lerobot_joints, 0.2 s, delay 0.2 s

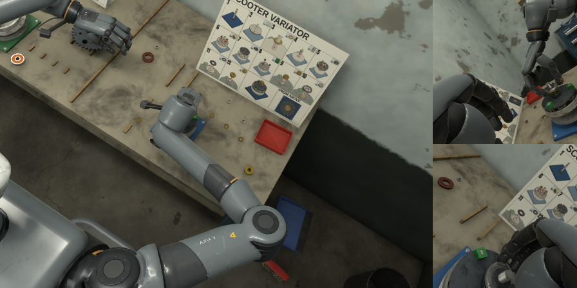R joints 71 58 -85 118 40 -62 80, 575 -59 116, 0 0 -100, 98 18 0, 36, tips 16 20 124, 26 73 124, 6 71 124, -13 40 60. L joints 38 69 -33 93 137 -53 -67, 599 190 185, 16 -51 -84, -25 81 -54, 31, tips 17 -23 123, 26 -70 124, 6 -71 125, -15 -71 121. Torso joints 662. Base. Camera 103 -277 1106, 41 7 -91, 52 -84 17
{"right_j1.pos": 71.4, "right_j2.pos": 58.0, "right_j3.pos": -85.1, "right_j4.pos": 117.6, "right_j5.pos": 40.0, "right_j6.pos": -61.9, "right_j7.pos": 80.1, "right_grip.pos": 37, "right_thumb_x.pos": 16.5, "right_thumb_y.pos": 19.6, "right_thumb_z.pos": 123.5, "right_index_x.pos": 25.9, "right_index_y.pos": 72.5, "right_index_z.pos": 124.4, "right_middle_x.pos": 5.6, "right_middle_y.pos": 71.5, "right_middle_z.pos": 124.2, "right_ring_x.pos": -13.2, "right_ring_y.pos": 40.1, "right_ring_z.pos": 60.2, "left_j1.pos": 38.1, "left_j2.pos": 69.2, "left_j3.pos": -33.2, "left_j4.pos": 93.1, "left_j5.pos": 137.0, "left_j6.pos": -53.2, "left_j7.pos": -67.4, "left_grip.pos": 32, "left_thumb_x.pos": 16.8, "left_thumb_y.pos": -22.8, "left_thumb_z.pos": 123.5, "left_index_x.pos": 25.7, "left_index_y.pos": -70.4, "left_index_z.pos": 124.4, "left_middle_x.pos": 5.6, "left_middle_y.pos": -70.6, "left_middle_z.pos": 124.8, "left_ring_x.pos": -14.7, "left_ring_y.pos": -71.1, "left_ring_z.pos": 121.1, "t1.pos": 662.2, "forward.pos": 0.0, "left.pos": 0.0, "turn_left.pos": 0.0}

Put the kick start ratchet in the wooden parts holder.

{"right_j1.pos": 72.2, "right_j2.pos": 58.6, "right_j3.pos": -84.3, "right_j4.pos": 118.5, "right_j5.pos": 41.5, "right_j6.pos": -62.8, "right_j7.pos": 79.6, "right_grip.pos": 22, "right_thumb_x.pos": 17.5, "right_thumb_y.pos": 28.6, "right_thumb_z.pos": 121.5, "right_index_x.pos": 25.9, "right_index_y.pos": 67.6, "right_index_z.pos": 123.6, "right_middle_x.pos": 5.6, "right_middle_y.pos": 68.6, "right_middle_z.pos": 123.5, "right_ring_x.pos": -13.2, "right_ring_y.pos": 41.1, "right_ring_z.pos": 57.2, "left_j1.pos": 38.1, "left_j2.pos": 69.2, "left_j3.pos": -33.2, "left_j4.pos": 93.0, "left_j5.pos": 137.0, "left_j6.pos": -53.2, "left_j7.pos": -67.4, "left_grip.pos": 32, "left_thumb_x.pos": 16.7, "left_thumb_y.pos": -22.8, "left_thumb_z.pos": 123.5, "left_index_x.pos": 25.8, "left_index_y.pos": -69.8, "left_index_z.pos": 124.3, "left_middle_x.pos": 5.6, "left_middle_y.pos": -70.4, "left_middle_z.pos": 124.8, "left_ring_x.pos": -15.1, "left_ring_y.pos": -71.0, "left_ring_z.pos": 121.1, "t1.pos": 662.7, "forward.pos": 0.0, "left.pos": 0.0, "turn_left.pos": 0.0}
